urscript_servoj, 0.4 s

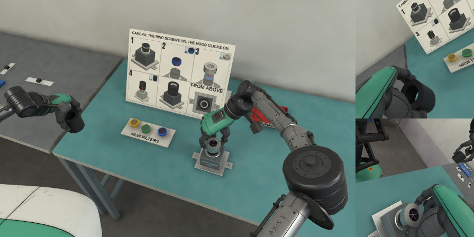R joints -67 130 55 69 147 -74 -99, 531 -284 904, 0 1 -100, -18 98 1, 27, tips 16 18 124, 15 75 125, 7 45 63, -10 43 56, -22 42 51. L joints 98 52 -88 100 66 -63 43, 595 179 972, 0 0 -100, -99 17 0, 49, tips 15 -13 124, 24 -78 125, 6 -76 125, -10 -43 56, -22 -42 51. Torso joints 236. Camera 30 -218 1636, 64 5 -77, 1 -100 -6
servoj([-1.1733, 2.2667, 0.9594, 1.2067, 2.5695, -1.2984, -1.7301]) # right
rq_move(183) # right
set_thumb([0.016, 0.018, 0.124]) # right
set_index([0.015, 0.075, 0.125]) # right
set_middle([0.007, 0.045, 0.063]) # right
set_ring([-0.010, 0.043, 0.056]) # right
set_little([-0.022, 0.042, 0.051]) # right
servoj([1.7066, 0.9105, -1.5334, 1.7394, 1.1564, -1.1078, 0.7504]) # left
rq_move(124) # left
set_thumb([0.015, -0.013, 0.124]) # left
set_index([0.024, -0.078, 0.125]) # left
set_middle([0.006, -0.076, 0.125]) # left
set_ring([-0.010, -0.043, 0.056]) # left
set_little([-0.022, -0.042, 0.051]) # left
set_torso([0.236])

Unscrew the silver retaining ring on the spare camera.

servoj([-1.1703, 2.2672, 0.9569, 1.2095, 2.5672, -1.2971, -1.7237]) # right
rq_move(167) # right
set_thumb([0.016, 0.013, 0.125]) # right
set_index([0.015, 0.081, 0.126]) # right
set_middle([0.007, 0.045, 0.064]) # right
set_ring([-0.010, 0.044, 0.055]) # right
set_little([-0.021, 0.042, 0.051]) # right
rq_move(164) # left
set_thumb([0.019, -0.055, 0.111]) # left
set_index([0.021, -0.056, 0.120]) # left
set_middle([0.007, -0.057, 0.119]) # left
